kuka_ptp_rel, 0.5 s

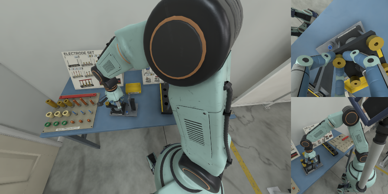R joints -27 16 108 -4 50 28, 395 205 1008, -1 0 -100, 100 3 -1, 19, tips 0 -18 146, 14 7 146, -16 10 146. Torso joints 280. Base. Head -24 54. Camera 39 180 1520, 53 -24 -81, -41 -91 0

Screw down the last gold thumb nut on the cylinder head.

PTP_REL {A1 -0.04, A2 -0.10, A3 0.15, A4 -0.04, A5 -0.03, A6 15.52}
GRIP(3.7)
SET_thumb({thumb_x 0.0, thumb_y 1.1, thumb_z 0.0})
SET_index({index_x -2.1, index_y -1.0, index_z -2.0})
SET_middle({middle_x 2.0, middle_y -2.2, middle_z -2.0})
